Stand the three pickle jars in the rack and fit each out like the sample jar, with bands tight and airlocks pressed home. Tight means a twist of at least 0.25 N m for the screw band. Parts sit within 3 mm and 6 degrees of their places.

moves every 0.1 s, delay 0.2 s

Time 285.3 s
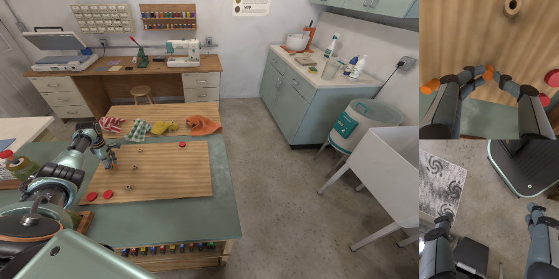C544 R568738199492597478454516587126t500425646i512574647m488574647e547620164 L372669380498600499525500403011t500514645i512486646m488486646e398596308

L487445491500506500500
L485441490500506500500
L485443490500506500500
L486444490500507500500
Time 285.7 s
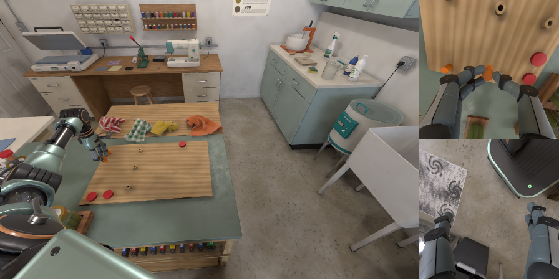C544 R568738199492597478454516587126t500425646i512574647m488574647e547620165 L367651378498600499519500402011t500514645i512486646m488486646e390591304

L487445491500507500500
L489455492500505499500
L490464494500504499500
L495480496
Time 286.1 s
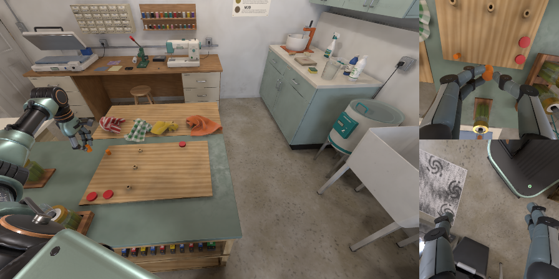C544 R568738200492597478454516587126t500425646i512574647m488574647e547620165 L360626375498600500509500400011t500514645i512486646m488486646e379575300

hold
L501499499
hold
B499500501
